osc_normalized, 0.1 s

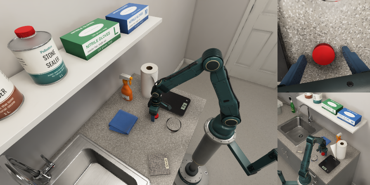R 347 -192 18, 0 0 -100, 57 82 0, 76. Camera 546 331 819, -13 -67 -73, -97 23 -4

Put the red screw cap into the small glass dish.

[0.000, 0.000, 0.000, 0.000, 0.000, 0.000, 0.27]
